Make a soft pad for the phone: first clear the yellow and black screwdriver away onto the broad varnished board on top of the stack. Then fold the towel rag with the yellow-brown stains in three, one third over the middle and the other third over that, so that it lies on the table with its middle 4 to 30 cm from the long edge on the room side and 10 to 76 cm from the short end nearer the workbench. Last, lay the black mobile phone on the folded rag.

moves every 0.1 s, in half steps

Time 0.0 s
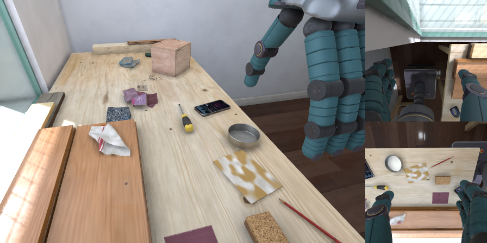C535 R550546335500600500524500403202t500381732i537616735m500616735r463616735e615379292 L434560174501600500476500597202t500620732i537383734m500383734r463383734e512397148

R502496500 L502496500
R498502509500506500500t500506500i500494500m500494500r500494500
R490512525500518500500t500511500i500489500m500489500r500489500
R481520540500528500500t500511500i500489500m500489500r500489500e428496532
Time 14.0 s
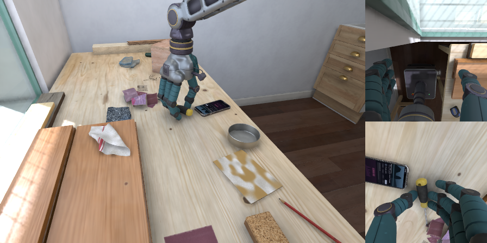C535 R502612438500600501425500434030t500458735i537541737m500516733r463516733e565482355 L434560173501600500476500597202t500620732i537383734m500383734r463383734e512397148

hold
R503490497m500489497r500489497
R503478497
R505466495m500488496r500488496
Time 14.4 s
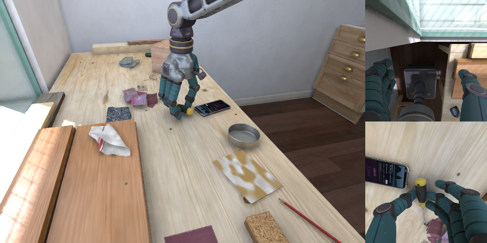C535 R502610438500600501425500434028t500455736i537541737m500511732r463509732e566481355 L434560174501600500476501597202t500620732i537383734m500383734r463383734e512397147

R506456490m500487495r500488495
R507450486m500487494r500488494e510466500
R507444486m500486493e512460497
R509450487
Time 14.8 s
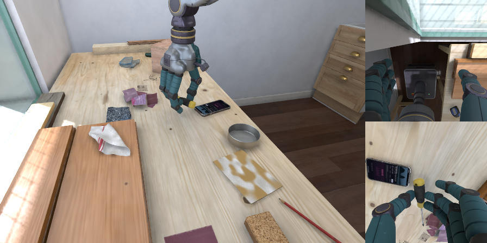C535 R503602436500600502425501434027t500451736i537541737m500506730r463503729e570472355 L434560173501600500476500597202t500620732i537383734m500383734r463383734e512397147

R506462490
R505478495
hold
hold
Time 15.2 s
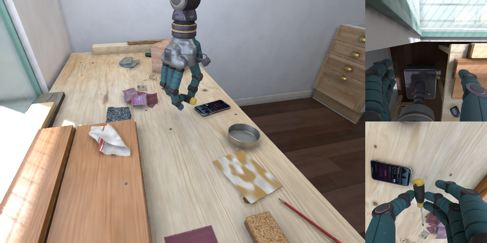C535 R504597435499600501425500434027t500450736i537541737m500505730r463502729e572468355 L434560174501600500476500597202t500620732i537383734m500383734r463383734e512397147

R501496498
hold
hold
R495488479
R486480458
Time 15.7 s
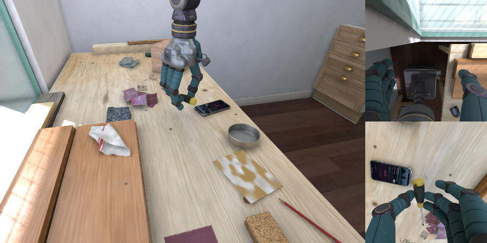C535 R503597434499600500425500434027t500450736i537541737m500505730r463502729e572468355 L434560174501600500476500597202t500620732i537383734m500383734r463383734e512397147

R475468432
R471460416
R468456405
R466456403
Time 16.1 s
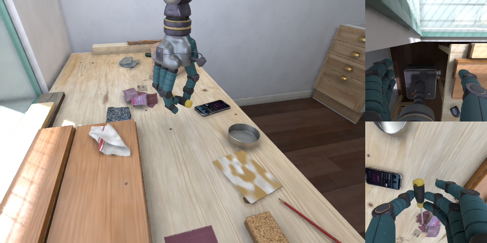C535 R497591418500600502425501434027t500450736i537541737m500505730r463502729e576454353 L434560173501600500476501597202t500620732i537383734m500383734r463383734e512397147

R465462399
R464468398496504501500e487452489
R462480396496510501500e479458489
R462486394496514501500e473466490
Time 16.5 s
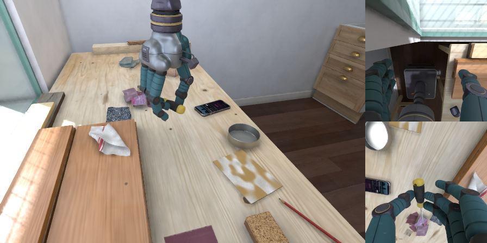C535 R490586398499600503423501437027t500450736i537541737m500505730r463502729e575441350 L434560174501600500476500597202t500620732i537383734m500383734r463383734e512397148

R461494392494516499500e471476491
R462494394496518499500
R462494394496518501500
R463494392496518501500
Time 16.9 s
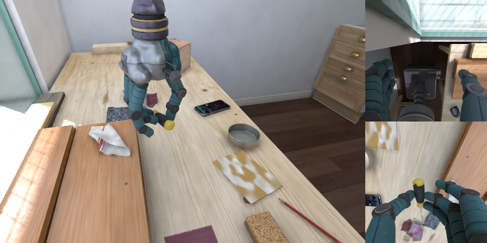C535 R482586377500600502415501447027t500450736i537541737m500505730r463502729e569433347 L434560174501600500476500597202t500620732i537383734m500383734r463383734e512397148

R464494394496518501500
R464496394496518499500
R462496394498516500500
R462496394498516500500e447488486
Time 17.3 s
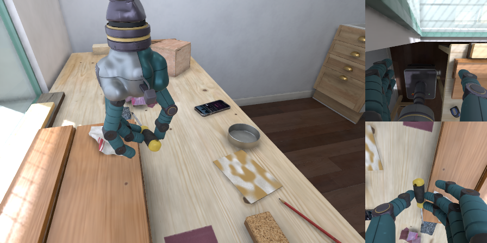C535 R474586355500600502409500459027t500450736i537541737m500505730r463502729e561428343 L434560173501600500476500597202t500620732i537383734m500383734r463383734e512397148

R464494394498516500500e445488485
R464494394496518501500e447494486
R464494394496518501500
R464496394498516500500
